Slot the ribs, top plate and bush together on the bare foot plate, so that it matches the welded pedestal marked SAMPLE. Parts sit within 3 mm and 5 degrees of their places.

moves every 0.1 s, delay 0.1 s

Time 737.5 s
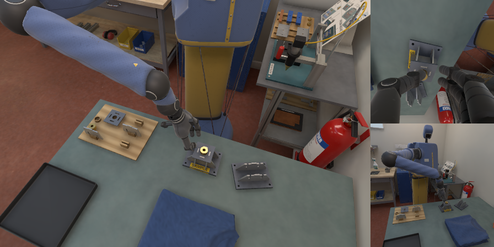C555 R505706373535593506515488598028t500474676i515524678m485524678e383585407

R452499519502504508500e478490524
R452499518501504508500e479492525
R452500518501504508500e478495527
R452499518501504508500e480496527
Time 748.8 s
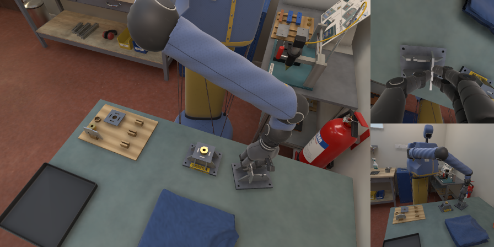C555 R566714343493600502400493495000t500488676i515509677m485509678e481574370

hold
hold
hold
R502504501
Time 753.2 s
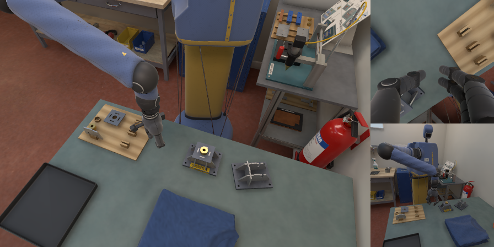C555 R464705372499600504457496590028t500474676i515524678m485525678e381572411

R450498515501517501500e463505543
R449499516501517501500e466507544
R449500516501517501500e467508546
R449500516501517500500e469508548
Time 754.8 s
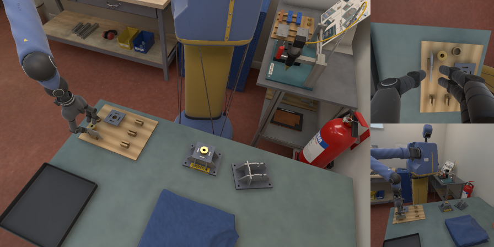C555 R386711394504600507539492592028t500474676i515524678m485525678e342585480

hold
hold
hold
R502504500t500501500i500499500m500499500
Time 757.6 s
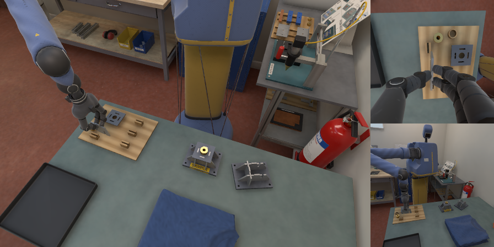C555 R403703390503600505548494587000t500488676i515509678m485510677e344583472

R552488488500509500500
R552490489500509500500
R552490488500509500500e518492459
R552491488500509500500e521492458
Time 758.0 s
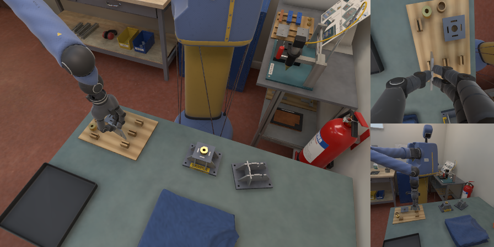C555 R425699384503600504560495580000t500488676i515509678m485510677e350580455

R552492487500509499500e522494460
R552493487499509499500e524496461
R552492487499509500500e526496460
R552493488499509500500e529498460
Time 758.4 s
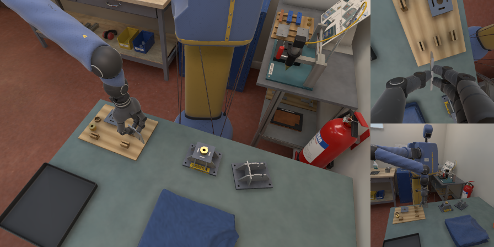C555 R448697378503600504570495571000t500488676i515509678m485510677e361576436

R553494488500509499500e529498462
R553495489500509499500e532499462
R552495488499509500500e532500464
R552496488499509500500e534500465
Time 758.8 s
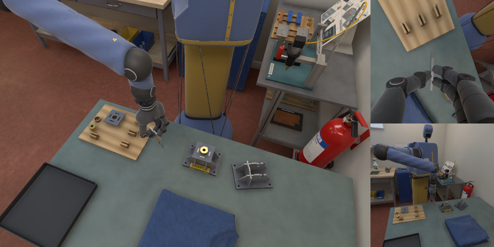C555 R470695372503600503580495560000t500488676i515509678m485510677e375574417

R552496488499509500500e536500466
R553496487499509499500e541490467
R553497488500509499500e545484468
R552496488500509500500e544491470
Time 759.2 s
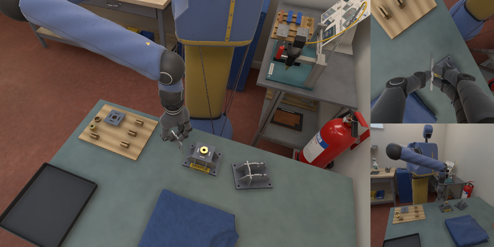C555 R493694366503600502587496549000t500488676i515509678m485510677e392571400

R552497488499509500500e541500473
R552498488499509500500e540504475
R552498487499508499500e541506477
R552498488499508499500e542507479
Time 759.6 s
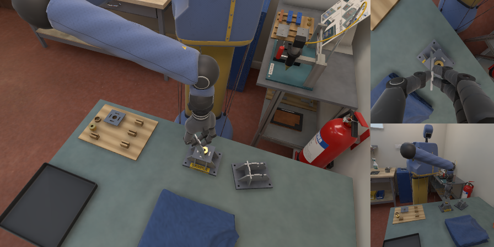C555 R515694361503600502593496537000t500488676i515509678m485510677e413569387

R552499488499509500500e543506480
R553499488499509500500e546507481
R553500488499509500500e546508483
R552501488499509500500e546510485
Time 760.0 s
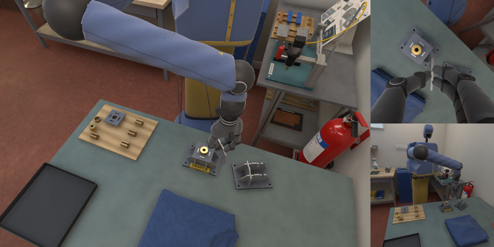C555 R538694355503600501597497524000t500488676i515509678m485510677e434571378

R552501488499509499500e547511487
R552502488499508499500t500524487i500478489m500481491e547510489
R552504488499508499500e550508491
R551505489499508500500e554496494
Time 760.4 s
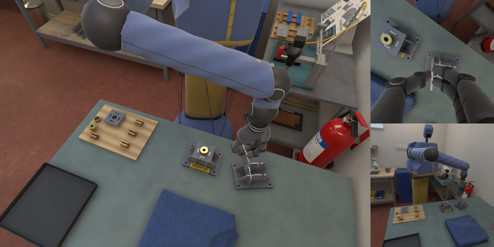C555 R560696349504600500599496511000t500488676i515509678m485510677e455575372

R545506490499506500500e548493497
R536507492499504499500e536502498
R522509495499502499500
R510510497
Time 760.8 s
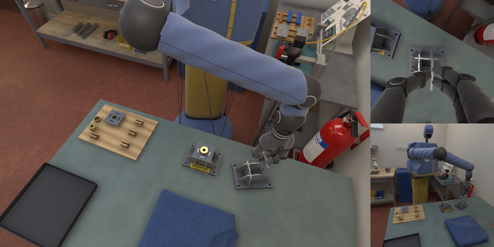C555 R578700344503600500600497503000t500488676i515509678m485510677e476574370

R503507500
hold
hold
hold
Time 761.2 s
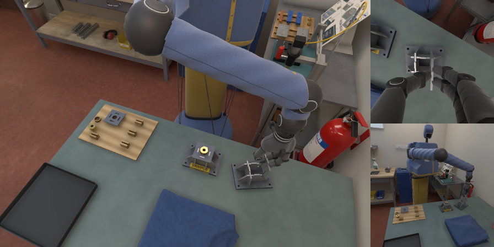C555 R579703344504600499600496503000t500488676i515509678m485510677e478576370

R499502501500501498500
R498506501501502496500
R498508501
R500509501500500498500
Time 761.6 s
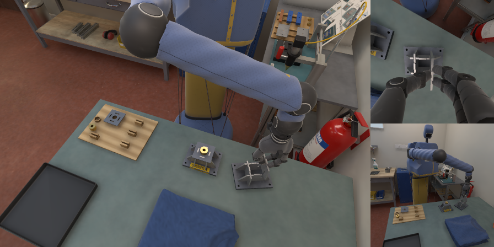C555 R579705344507600500600493501000t500488676i515509678m485510677e475578369

R501512501
R501515502
R502513502
R501510501
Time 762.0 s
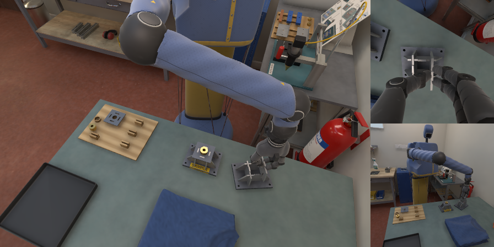C555 R579711344508600500600492501000t500488676i515509678m485510677e474583369

R501507501
R500506501
R501503501
hold
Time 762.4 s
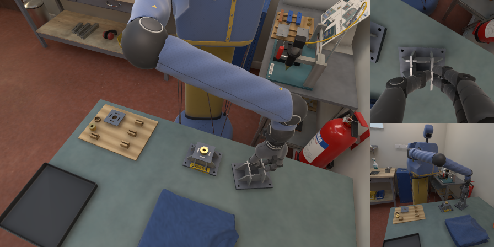C555 R579715344509600500600491501000t500488676i515509678m485510677e474586369

R501498501
hold
R500499501
R501505501500500501500
R501512501
R501513501e506507500
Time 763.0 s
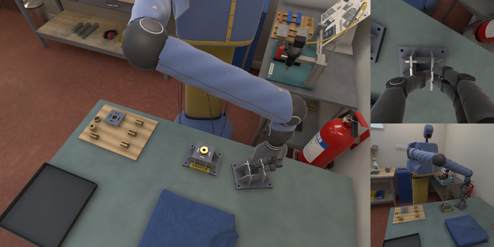C555 R579716344508600500600492501000t500488676i515509678m485510677e475587369

R501509501
R501505501
R501503501
hold
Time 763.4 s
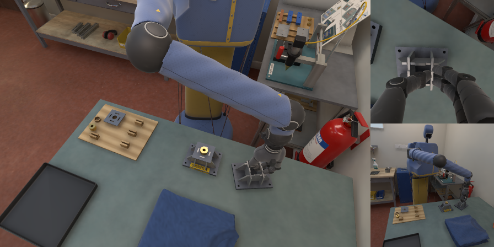C555 R579720344508600500600492501000t500488676i515509678m485510677e476589369

R501501501
hold
hold
R501499501t500518491i500483492m500486493
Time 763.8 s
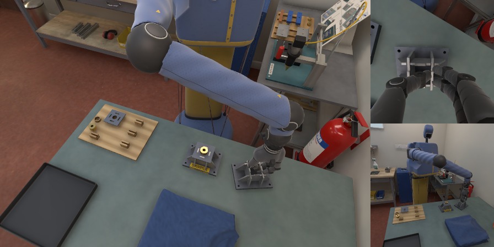C555 R579721344508600500600492501000t500488676i515509678m485510677e476590369

R501498501t500506498i500494498m500495498
Rt500499500i500501500m500501500
Rt500498500i500502500m500502500
Rt500497500i500503500m500503500
Rt500496500i500504500m500504500
Rt500491500i500511500m500510500
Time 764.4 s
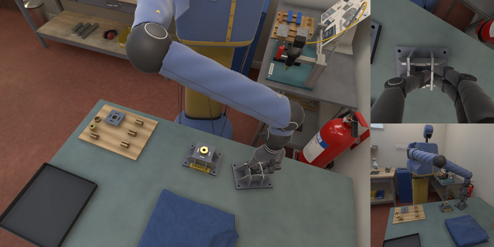C555 R579721344508600500600492501005t500485676i515512678m485512678e476590369

Rt500494500i500513500m500512500
Rt500496500i500512500m500512501
Ri500505500
Rt500497500i500502500m500503500
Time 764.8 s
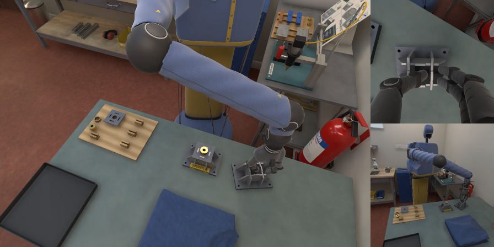C555 R579721344508600500600492501024t500478676i515524678m485524678e476590369

R501491501t500488500i500508500m500508500
R500480502t500481500i500516500m500515500
R490474506500501500500t500476500i500523500m500522500
R476475512500502501500t500474500i500526500m500525500
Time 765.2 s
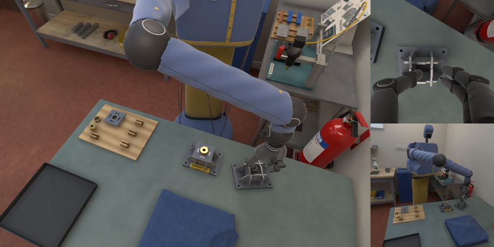C555 R578716344508600500600492501050t500463676i515536678m485536678e475587369

R463481517500502501500t500476500i500524500m500524500e462485503
R457487521500503501500e456487505
R454491522501504501500e454491507
R453494523501503501500
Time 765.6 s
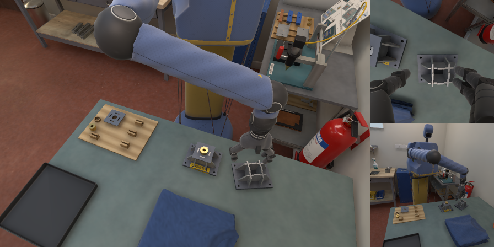C555 R562708352507600499600493497103t500437677i515562678m485562678e460580370

R454494522501503501500
R454495522501503501500
R454496522501503501500e457496513
R453497522501503502500e456495515
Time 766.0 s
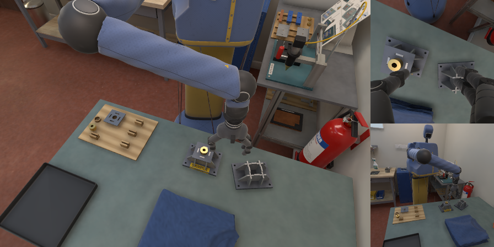C555 R541706361507600499599493492105t500435677i515563678m485563678e439579375

R453498523501504502500e455497517
R453498523501504501500e454499520
R454497522501503501500e455497521
R453499523501503501500e457500523
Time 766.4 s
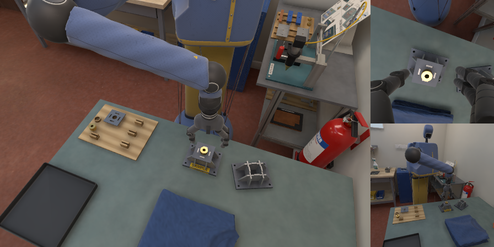C555 R520706370506600499599494487105t500435677i515563678m485563678e419576383

R454499522501503501500e457500525
R454499522501503501500e456501528
R454499523501503501500e455501531
R453500523500504501500e455502534
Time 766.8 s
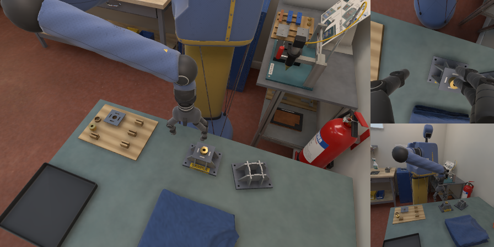C555 R499706380505600499598495482105t500435677i515563678m485563678e400576394

R453501522500504502500e456501535
R454501522501503502500e457502537
R454501522501503501500e457504542
R454501523500503501500e458505545
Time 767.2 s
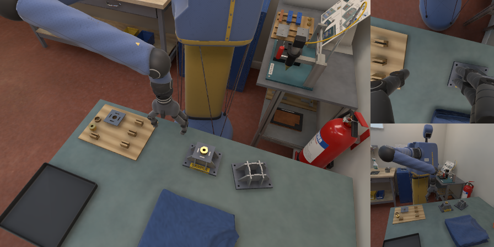C555 R478706389504600499597496477105t500435677i515563678m485563678e381576409

R454502523500503501500e461506547
R454503523501504501500e461506550
R454504522501504502500e463508551
R454503522500503502500e466509554
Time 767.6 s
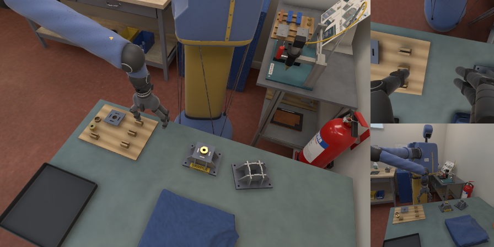C555 R457708399504600499596496472105t500435677i515563678m485563678e364578430

R454505523500503501500e468509558
R454505522500503501500
R454506522500503501500
R454508523500503501500
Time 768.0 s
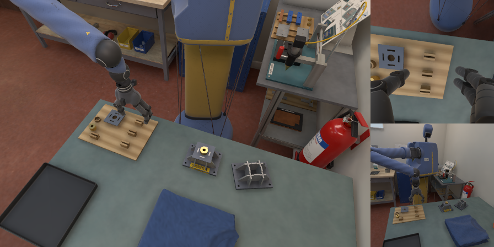C555 R437711408503600499595497468105t500435677i515563678m485563678e350582455

R455509522500504502500
R456511521500504502500
R460515519500503501500
R465517517500502501500
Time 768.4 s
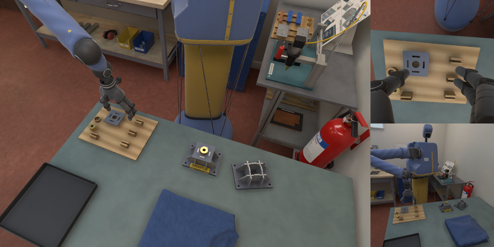C555 R417716417502600499593498463105t500435677i515563678m485563678e341588481

R476518513
R487518507e499509514
R496512503e500507506
Re501505504
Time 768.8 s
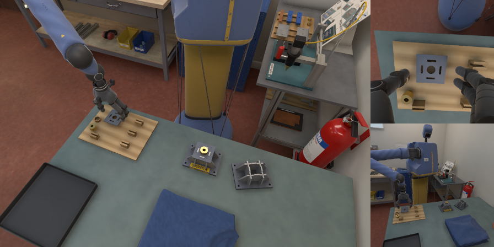C555 R407724422501600499592499462105t500435677i515563678m485563678e340592494

hold
R501499502
Rt500504500i500498500m500499500
R501502501500501500500t500507500i500495500m500495500
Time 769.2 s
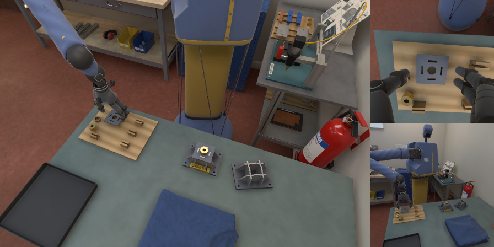C555 R407725422501600499592499462105t500435677i515563678m485563678e339593494

R501507501t500506500
R501511501t500503500i500495500m500495500
R501512501500500500500i500495500m500495500
R501510501i500495500m500495500
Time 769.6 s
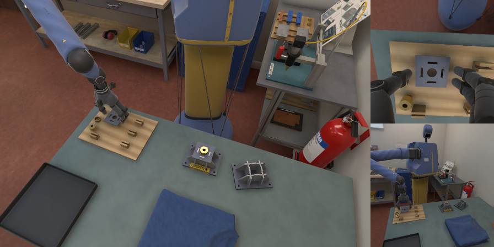C555 R407729422501600499592499461094t500441677i515558678m485558678e340594493

R501506501t500502500i500495500m500495500
R501502501t500503500i500495500m500495500e500503503
Rt500504500i500495500m500495500e501505504
Rt500504500i500495500m500495500
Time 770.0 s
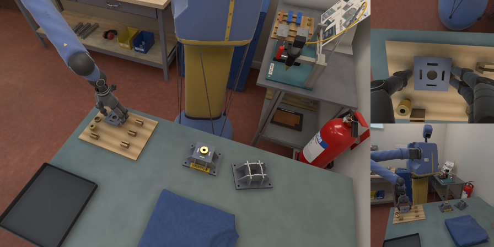C555 R407731422501600499592499461086t500444677i515552678m485552678e340595492

Rt500505500i500495500m500495500
Rt500501500i500499500m500499500
Rt500513499i500491499m500491499
Rt500524497i500483498m500482498
Rt500531494i500477496m500477496
hold
Rt500531494i500475496m500475496
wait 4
R501497501
hold
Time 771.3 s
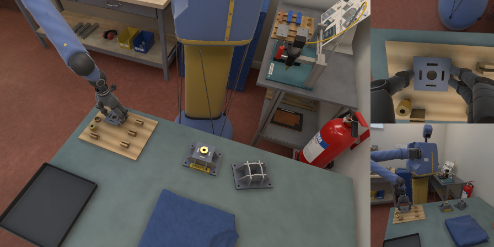C555 R407732422501600499592499461078t500448676i515548678m485549678e340596492

hold
R502489501
R505480499
R514474495500499500500
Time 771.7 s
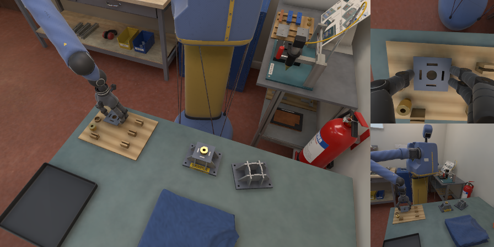C555 R407730422501600499592499461078t500448676i515548678m485549678e340595493

R524471490500498500500
R534472484500497501500
R542476481501496500500e508492453
R546481479501496500500e513491445
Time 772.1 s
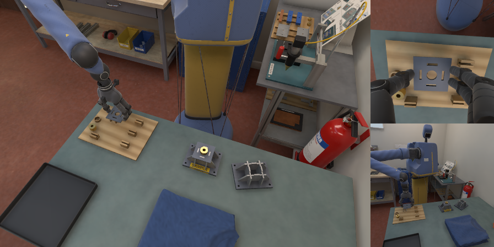C555 R416719418501600499593499464078t500448676i515548678m485549678e341594485

R546484479500497500500e515492444
R547487480500497500500
R547487480500496500500
R547488480500496500500
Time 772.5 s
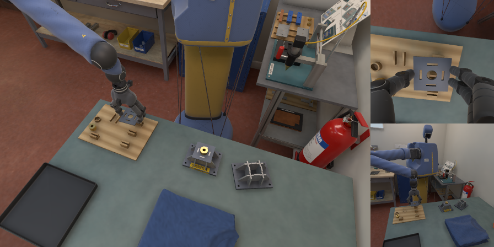C555 R436713408501600499595499468078t500448676i515548678m485549678e348590459

R548490479500496500500
R548492479500497500500e530495448
R548492478500497499500e530495453
R548492479500496499500e533495455
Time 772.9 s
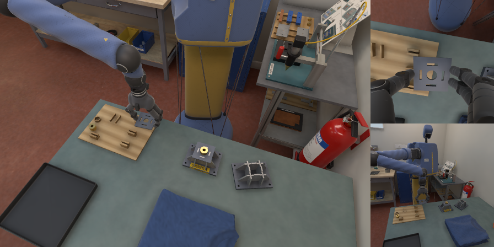C555 R456709399500600500596500473078t500448676i515548678m485549678e361588434

R547494479500496499500e535494457
R548494479500496500500e539485456
R548493478499497500500e542482458
R548495480499497500500e540490463
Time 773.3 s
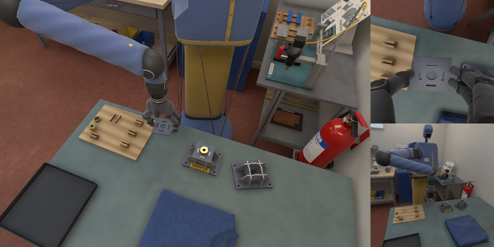C555 R476707389501600500598499479078t500448676i515548678m485549678e378583412

R547495479500496499500e539497468
R547496479500496499500e540500470
R547497479499497500500e541501471
R548497479499497500500e542504473
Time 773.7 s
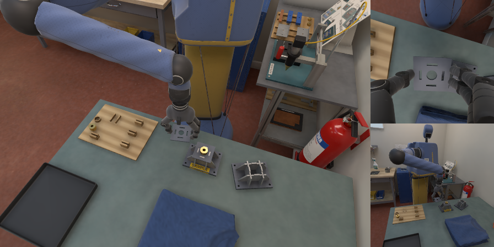C555 R497706379501600501599499484078t500448676i515548678m485549678e398580395

R549497479500496499500e541503476
R548498479500496499500e542501478
R547499479499497500500
R547499480499497500500
